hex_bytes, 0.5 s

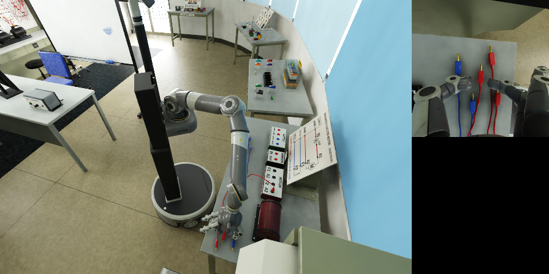R 68 1032 359, -17 94 -29, -95 -8 31, 29, tips 0 -28 158, 30 116 164, 0 24 160, -30 124 157. Base. Camera 1062, -2 70 71, 100 3 0

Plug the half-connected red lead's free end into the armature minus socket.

8118017D17F4873806D2C8008008008008297E3800800800800800800800800800
